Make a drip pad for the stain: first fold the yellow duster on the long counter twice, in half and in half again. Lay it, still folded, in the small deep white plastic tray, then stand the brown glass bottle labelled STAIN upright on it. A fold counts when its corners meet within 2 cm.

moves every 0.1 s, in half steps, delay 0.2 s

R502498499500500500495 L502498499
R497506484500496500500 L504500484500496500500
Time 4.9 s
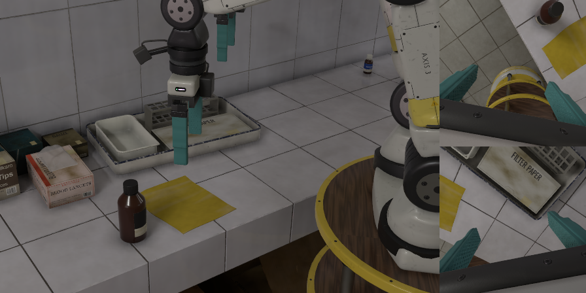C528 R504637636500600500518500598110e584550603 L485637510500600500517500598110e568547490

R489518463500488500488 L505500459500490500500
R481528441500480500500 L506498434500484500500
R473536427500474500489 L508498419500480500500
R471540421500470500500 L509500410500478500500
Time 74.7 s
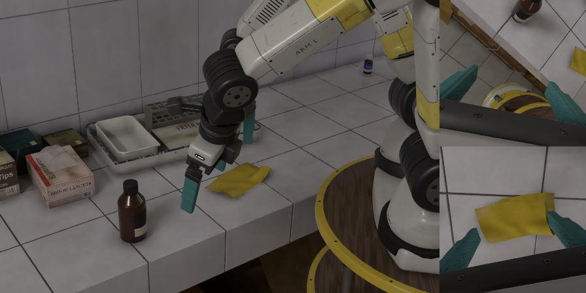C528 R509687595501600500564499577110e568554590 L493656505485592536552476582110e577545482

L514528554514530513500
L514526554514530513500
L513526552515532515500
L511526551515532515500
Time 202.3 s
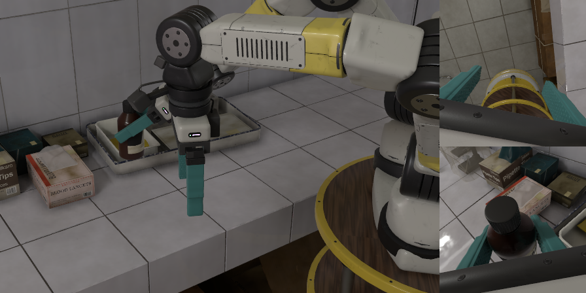C528 R441667586420560503504500600059e552566551 L488638470500600501483499599100e570568437

R485498598500516500500e470516542
R485498598500516500500e471518544
R487498598500516500500e472518546
R487498598501516502500
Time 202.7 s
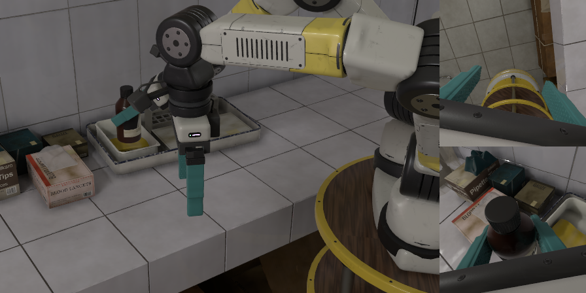C528 R436667610422560515518500598059e546569560 L487638470500600501483499599100e570568437

R487500598501516502500
R485512594500516500500
R488528582500514500500
R494548552e457552508
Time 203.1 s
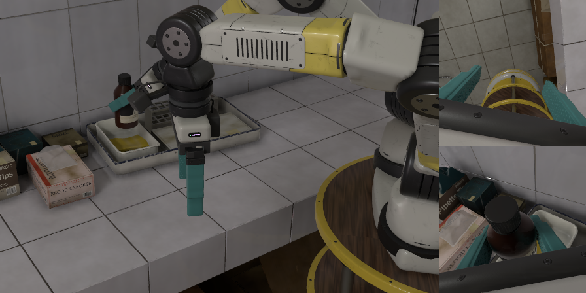C528 R432669629424560523529500596059e540574570 L488638470500600501483499599100e570568437

R499564519e454560486
R502564501500502500500e459558481
R504554499
R504540501
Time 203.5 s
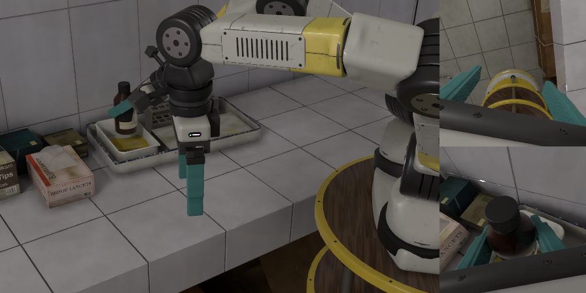C528 R431682636424560525532500595059e531585570 L487638470500600501483499599100e570568437

R504528501
R504514501
hold
hold
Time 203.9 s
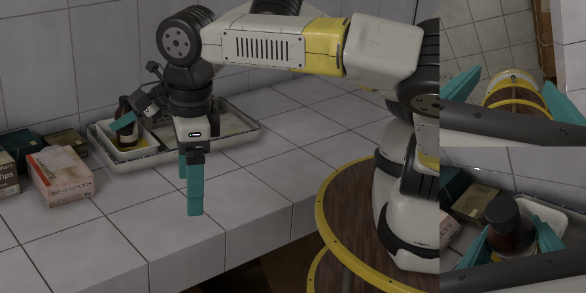C528 R431689636424560526533500595059e528590568 L487638470500600501483499599100e570568437

L502498501
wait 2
R502500499
R502504499
R502508501
R504510501
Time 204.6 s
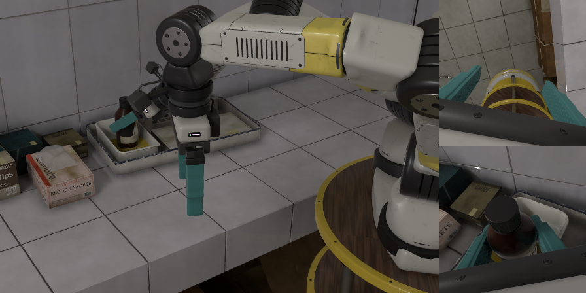C528 R431689636424560526533500595059e528591568 L487638470500600501483499599100e570568437

R504512501
R504510501
hold
hold
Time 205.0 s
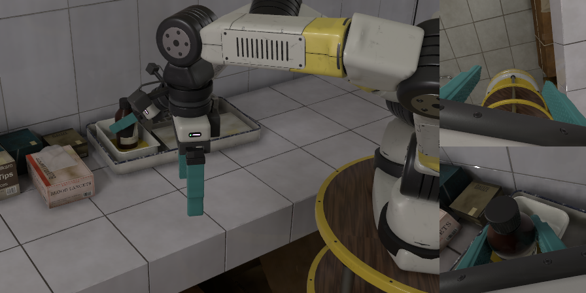C528 R431689636424560526532500595059e528591568 L487638470500600501483499599100e569568437

hold
hold
R502498501
hold
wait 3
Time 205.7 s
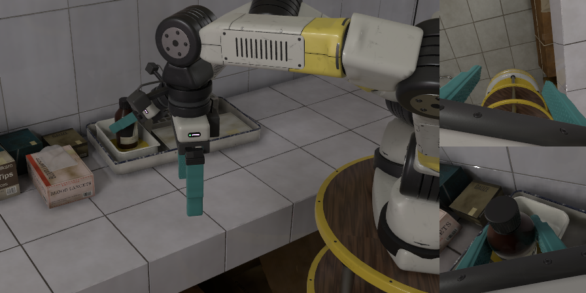C528 R431689636424560526532500595059e528591569 L487638470500600501483499599100e569568437

R502496501
hold
R502498501
hold
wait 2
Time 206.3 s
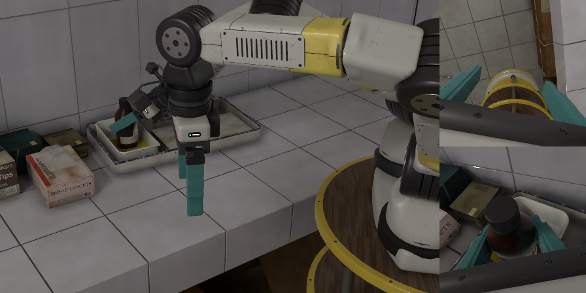C528 R431689636425560526532500595059e528591569 L487638470500600501483499599100e570568437

hold
hold
R502498501500500500517
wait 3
R502500501500500500505
R510496497
R521490494501500502505
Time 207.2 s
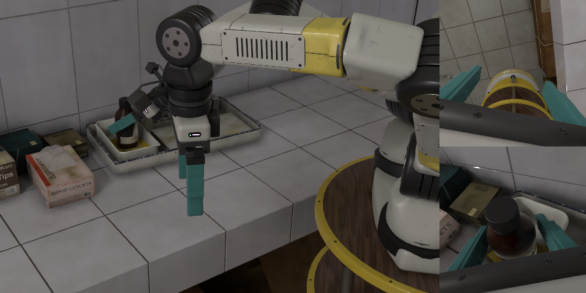C528 R431689636425560526533500595081e528590569 L487638470500600501483499599100e570568437

R533476491
R538462487500500500506
R542444488
R546434487498500501505e548438494
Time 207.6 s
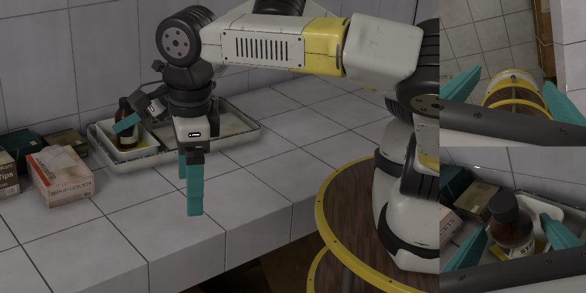C528 R437684634424560526532500595092e532585566 L487638470500600501483499599100e569568437

R546434487e551440496
R542440488499500498503e550444500
R535450490
R527458494500500500500
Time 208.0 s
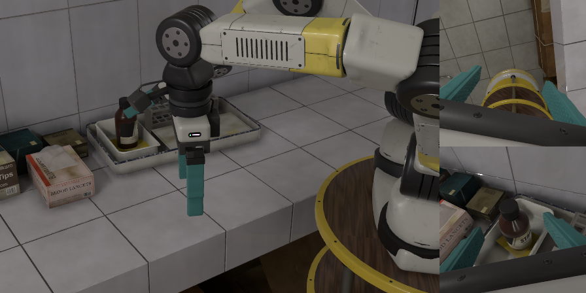C528 R447670630424560526532500595100e543571564 L488638470500600501483499599100e569568437

R517474495
hold
hold
hold
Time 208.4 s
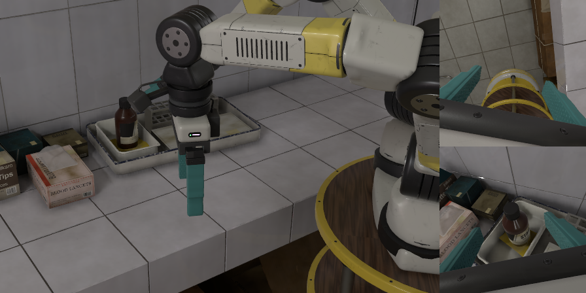C528 R450665629424560526532500595100e549566565 L487638470500600501483499599100e569568437

hold
hold
hold
hold
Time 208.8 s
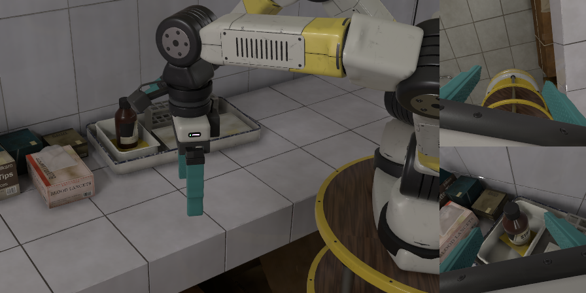C528 R450665629424560526532500595100e549566565 L487638470500600501483499599100e569568437

hold
hold
hold
hold
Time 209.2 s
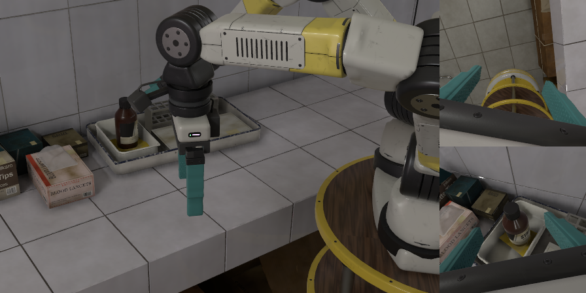C528 R450665629424560526532500595100e549566565 L487638470500600501483499599100e569568437

done
